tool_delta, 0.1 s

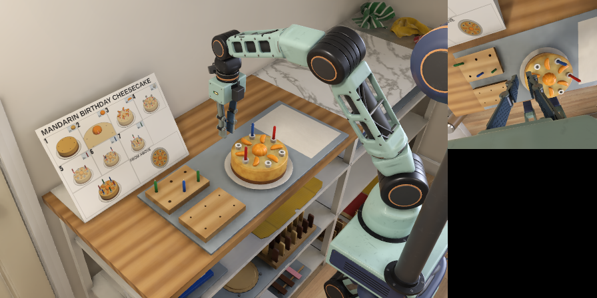R 17 833 1076, 0 100 0, 68 0 73, 23. Base. Camera 1016, 1 65 76, 100 -1 0

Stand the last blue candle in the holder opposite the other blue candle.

R503452509500500500500 B500500500
